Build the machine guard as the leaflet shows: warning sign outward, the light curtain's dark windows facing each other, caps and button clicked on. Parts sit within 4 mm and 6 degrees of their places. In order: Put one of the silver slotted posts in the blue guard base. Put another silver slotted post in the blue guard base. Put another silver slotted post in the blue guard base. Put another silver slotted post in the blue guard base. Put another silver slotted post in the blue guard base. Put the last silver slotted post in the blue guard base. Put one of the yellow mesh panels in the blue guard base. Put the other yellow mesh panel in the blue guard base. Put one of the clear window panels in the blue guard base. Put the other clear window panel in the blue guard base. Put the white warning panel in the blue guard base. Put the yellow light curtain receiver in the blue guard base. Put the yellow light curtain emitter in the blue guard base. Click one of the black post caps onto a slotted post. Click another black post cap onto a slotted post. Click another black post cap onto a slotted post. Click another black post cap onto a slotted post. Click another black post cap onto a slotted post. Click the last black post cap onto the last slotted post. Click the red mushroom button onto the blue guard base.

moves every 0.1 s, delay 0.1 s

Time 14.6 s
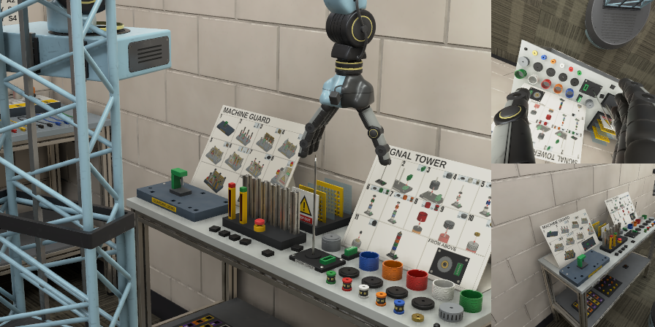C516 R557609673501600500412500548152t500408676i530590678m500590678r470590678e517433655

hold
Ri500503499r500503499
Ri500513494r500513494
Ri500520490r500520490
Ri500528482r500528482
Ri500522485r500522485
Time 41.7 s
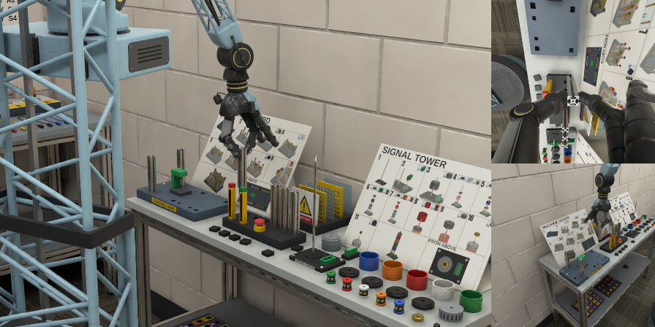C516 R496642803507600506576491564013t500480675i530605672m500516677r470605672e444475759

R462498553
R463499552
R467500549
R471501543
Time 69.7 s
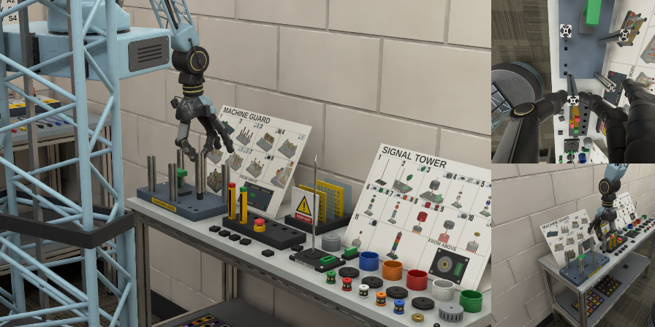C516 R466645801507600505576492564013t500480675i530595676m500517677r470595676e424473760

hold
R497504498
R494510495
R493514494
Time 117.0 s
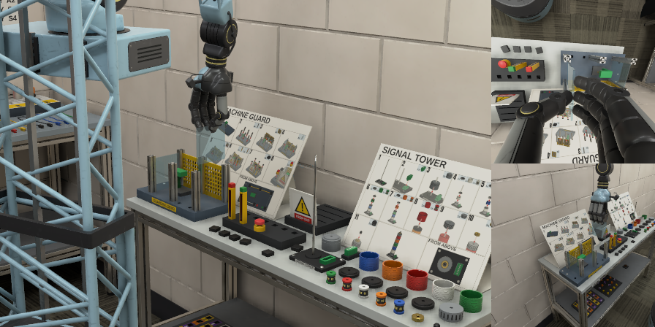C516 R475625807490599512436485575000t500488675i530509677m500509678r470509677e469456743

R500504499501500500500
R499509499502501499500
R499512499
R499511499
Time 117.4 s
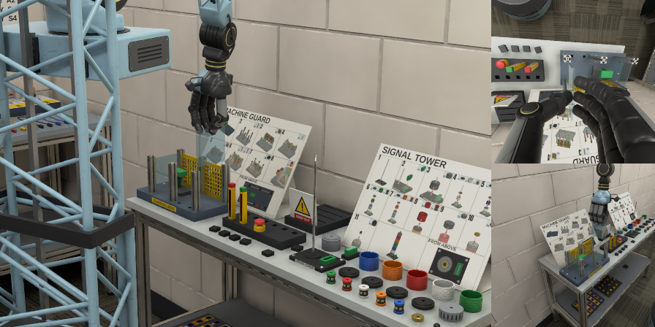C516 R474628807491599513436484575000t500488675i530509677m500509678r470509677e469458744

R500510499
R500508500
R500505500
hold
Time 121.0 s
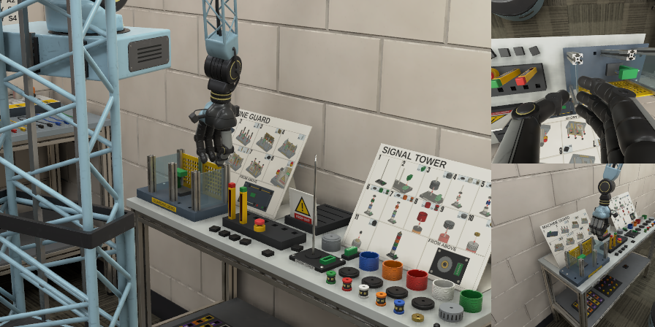C516 R480649804492599515447483583012t500481676i530517678m500516678r470517678e476476748

R551501476502533501500
R556505474502538501500
R556507474502541500500
R555509475502542499500
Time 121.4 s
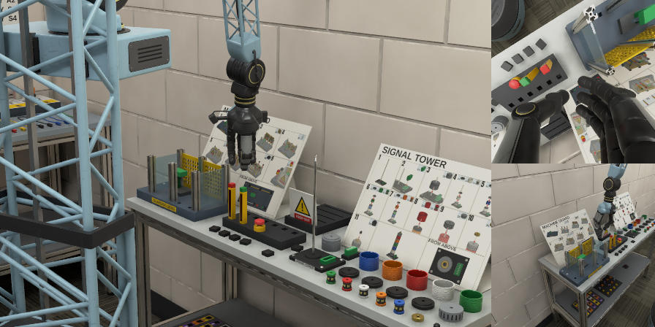C516 R502650794499598519493481598013t500481676i530517678m500517678r470517678e486474742

R554510475502542499500
R555510474502540499500
R554510475502536499500
R546509480502530498500
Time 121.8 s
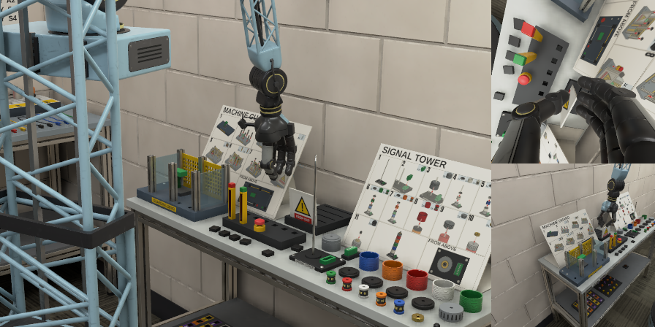C516 R525654784511598519550478584013t500481676i530517678m500517678r470517678e492478739

R536508484501524498500
R524506489501516498500
R515503494500509499500
R507502496500504499500
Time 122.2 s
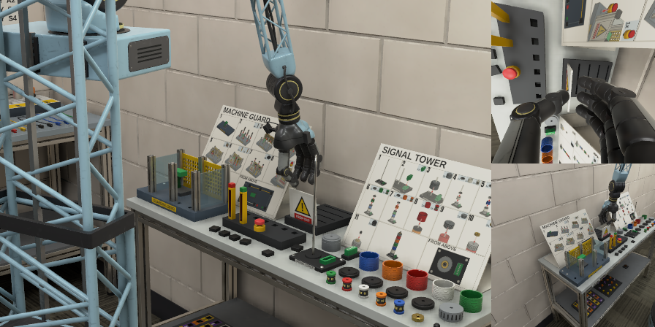C516 R539657777518597516573475564013t500481676i530517678m500517678r470517678e495482738

hold
R499500500
hold
R500501500
R499505499
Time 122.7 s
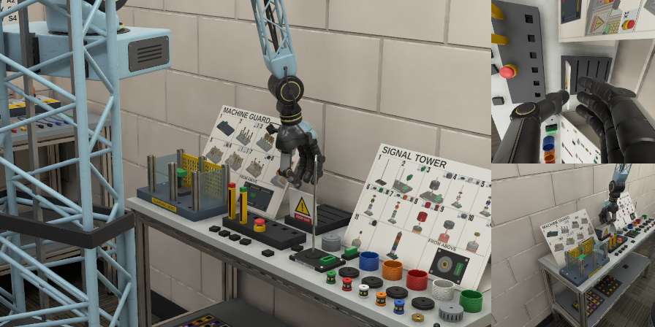C516 R540657777519597516574475563013t500481676i530517678m500517678r470517678e495483739

R499509499
R500514499
R500517499t500501500i500498500m500498500r500498500
R500515500t500505500i500495500m500495500r500495500
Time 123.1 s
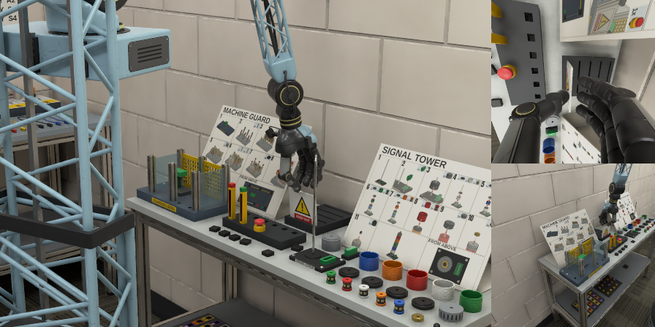C516 R540661777519597516574475563013t500481676i530517678m500517678r470517678e496486739

R499511500r500495500
R500505500t500505500i500495500m500495500r500495500
Rt500505500i500495500m500495500r500494500
Rt500505500i500495500m500495500r500494500
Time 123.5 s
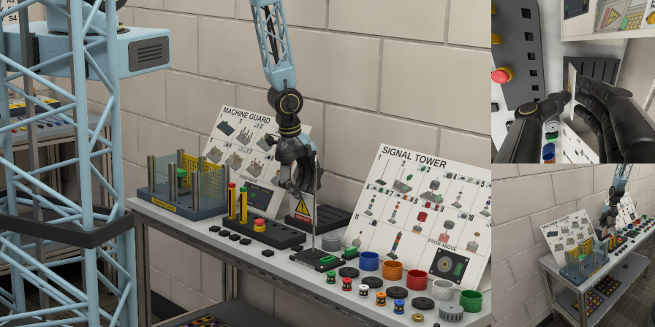C516 R540665777519597516574475563004t500485676i530512678m500512678r470512678e497490739

Rt500503499i500498499m500498499r500498499
Rt500512494i500494497m500494497r500494497
R500501500t500521489i500489495m500490495r500489494
Rt500523487i500488494m500488494r500487494
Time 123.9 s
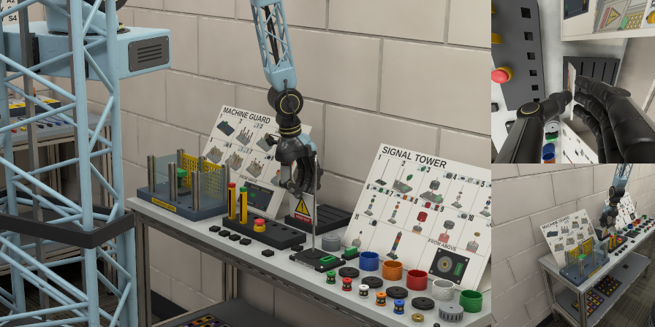C516 R540665777519597516574475563000t500487676i530510678m500510678r470510678e497490739

Rt500523488i500487494m500487494r500487494
R500498500
R500496500m500488495
R500491500
R500486500
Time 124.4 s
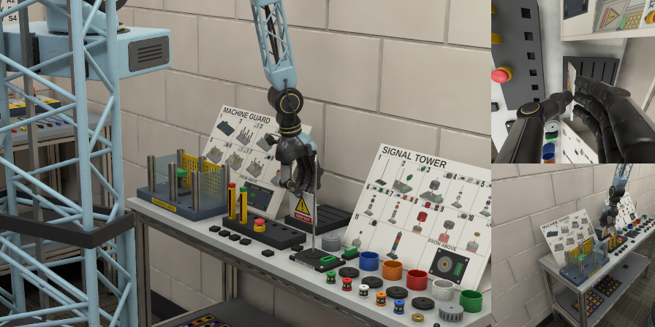C516 R540665777519597516574475563000t500488675i530510678m500510678r470509678e497490739

R500480500
R500477499
R497474501
R493471504500500501500
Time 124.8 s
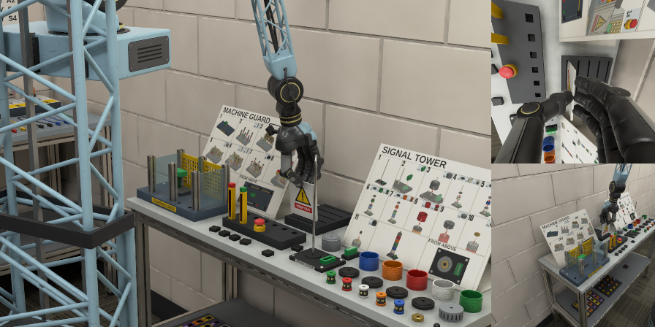C516 R540656776520597516574475563000t500488675i530510678m500510678r470509678e495483738

R484469509
R474468513e464472513
R462468519e451473519
R452468525499500500500e443474521
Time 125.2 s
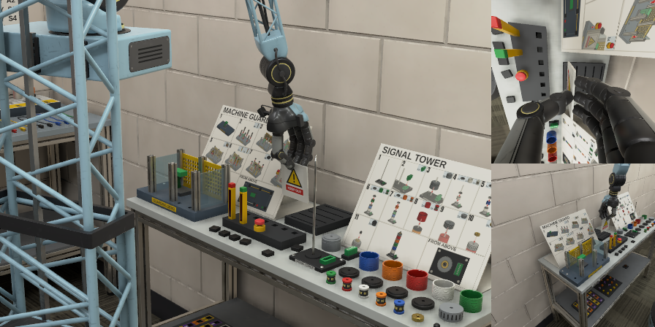C516 R532643781519597516574475563000t500488675i530510678m500510678r470509678e487471740

R446469528e438475520
R443470530498500501500e437477517
R442473530e439481514
R442475530498500501500e437484512
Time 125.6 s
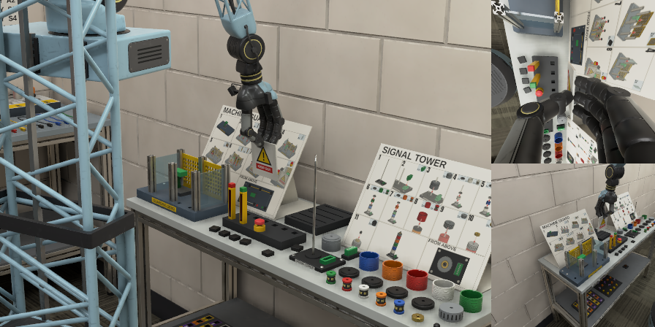C516 R510631792518597515574477563000t500488675i530510678m500510678r470509678e464460747

R442478530e435489511
R442482530499500501500e435495510
R442486530499500501500
R443490530498500501500
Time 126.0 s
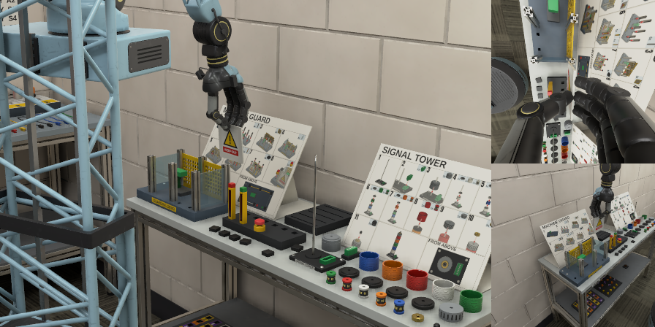C516 R482621806516598514574479563000t500488675i530510678m500510678r470509678e432455752

R443493530498500501500
R442496530499500501500
R442499530
R443501529500500501500
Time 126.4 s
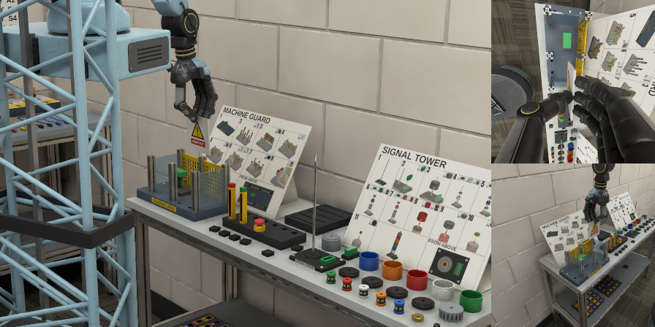C516 R461620817515598512575481564000t500488675i530510678m500510678r470509678e414458753

R447502528
R456504523
R467505517500499500500
R479506511
